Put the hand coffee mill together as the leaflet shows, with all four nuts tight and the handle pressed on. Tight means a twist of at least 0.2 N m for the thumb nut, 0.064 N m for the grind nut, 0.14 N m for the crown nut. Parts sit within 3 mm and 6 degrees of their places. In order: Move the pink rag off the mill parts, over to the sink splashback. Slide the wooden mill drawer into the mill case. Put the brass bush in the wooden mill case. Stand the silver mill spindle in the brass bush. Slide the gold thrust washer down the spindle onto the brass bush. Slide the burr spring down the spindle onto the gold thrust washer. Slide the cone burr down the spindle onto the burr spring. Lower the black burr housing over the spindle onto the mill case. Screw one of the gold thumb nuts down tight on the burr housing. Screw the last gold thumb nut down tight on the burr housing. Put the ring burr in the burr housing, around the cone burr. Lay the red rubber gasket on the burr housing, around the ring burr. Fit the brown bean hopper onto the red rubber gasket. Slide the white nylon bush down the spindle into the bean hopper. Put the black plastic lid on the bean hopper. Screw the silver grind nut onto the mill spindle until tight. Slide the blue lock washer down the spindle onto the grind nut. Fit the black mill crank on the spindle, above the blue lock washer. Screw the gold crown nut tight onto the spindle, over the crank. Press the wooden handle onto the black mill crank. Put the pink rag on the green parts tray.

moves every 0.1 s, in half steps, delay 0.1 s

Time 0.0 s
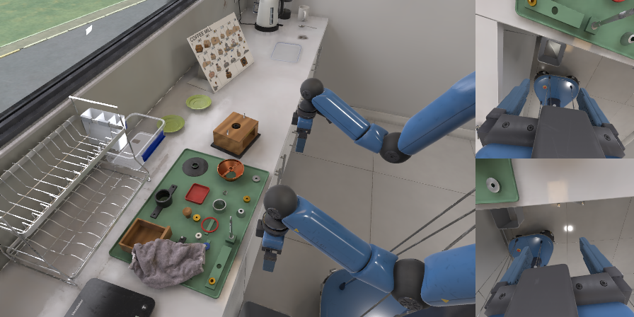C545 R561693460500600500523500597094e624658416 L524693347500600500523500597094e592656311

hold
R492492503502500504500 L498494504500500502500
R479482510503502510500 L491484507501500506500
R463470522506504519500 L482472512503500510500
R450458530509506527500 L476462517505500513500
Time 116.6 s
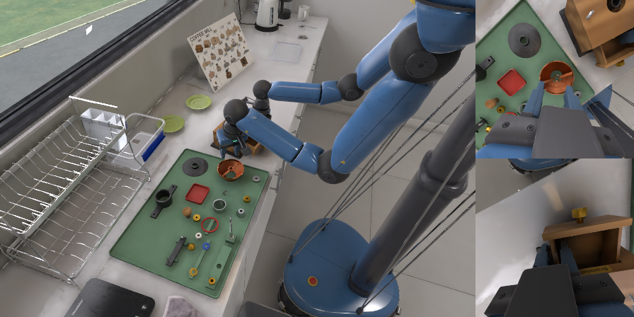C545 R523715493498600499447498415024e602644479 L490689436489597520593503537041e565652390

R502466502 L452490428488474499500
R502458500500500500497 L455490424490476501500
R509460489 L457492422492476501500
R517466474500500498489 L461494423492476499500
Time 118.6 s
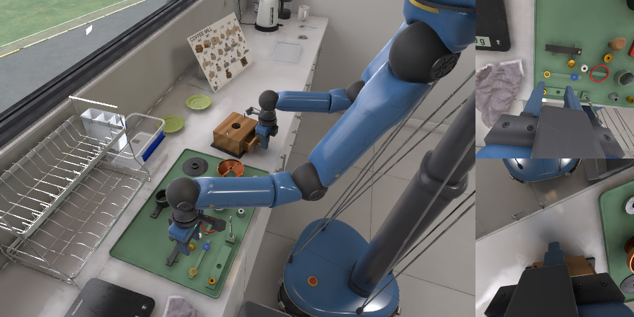C545 R527715476500600500447500415000e606647473 L469694347496600500540501592043e548646369

R484498512 L558542453498492496500
R489498509 L553544462498494496500
R491498507 L535548476500496498500
R489498507 L516548488
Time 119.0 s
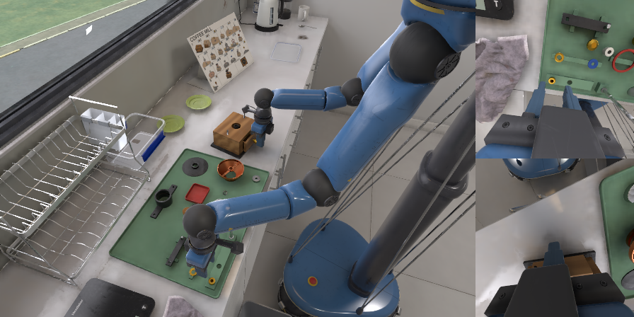C545 R524714478500600500447500415000e603645474 L481703337499600500535500594037e555649368

R491500505 L503538494
R496502502 L498526498
R498500500 L498514500
hold
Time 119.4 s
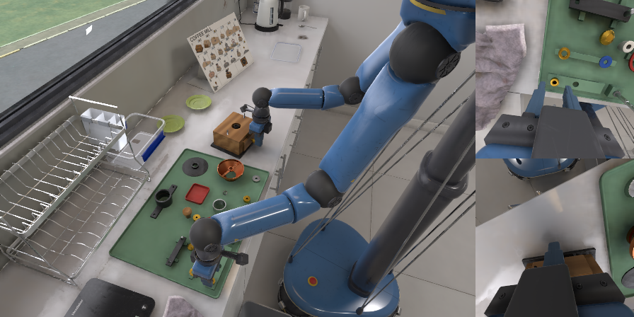C545 R523714479500600500447500415000e602645474 L482711336500600500535500594037e555649368

hold
hold
R500500500
hold
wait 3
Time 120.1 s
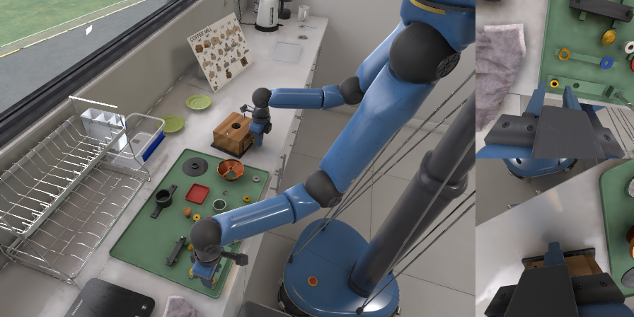C545 R523714479500600500447500415000e602645474 L482711336499600500535500594037e556649368

R500500502
R498500504
hold
hold
R506496497
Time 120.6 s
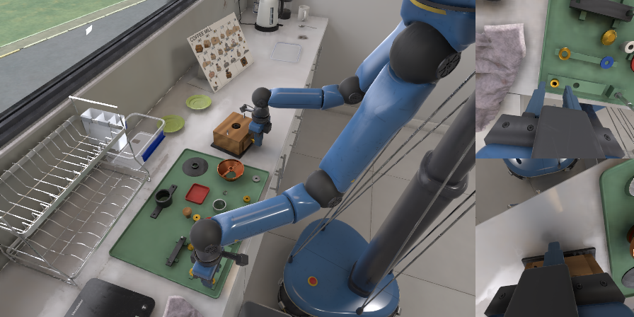C545 R522714479500600500447500415000e602644474 L482711336499600500535500594037e556649368

R515494492500502500500
R526490489500506500500
R533482492500512500500
R530476500500522500500
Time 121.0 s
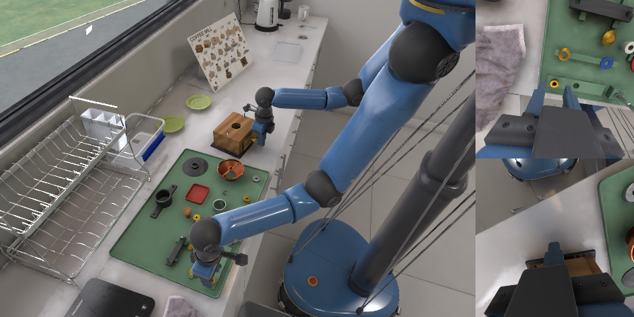C545 R526712478500600500444500417000e605646474 L481711336499600500535500594037e556649368

R523476507500530500500
R517476512500534500500
R516476514500534498500
R516474516500534498500
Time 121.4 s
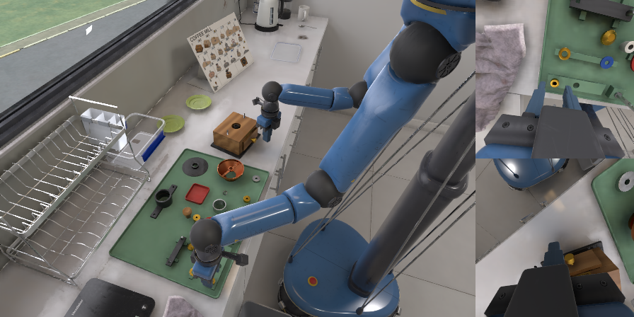C545 R531707480499600500427500432000e611649474 L482711336499600500535500594037e556649368

R514474516500534500500
R516476516498534500500
R516478516498534500500
R516480516498534500500
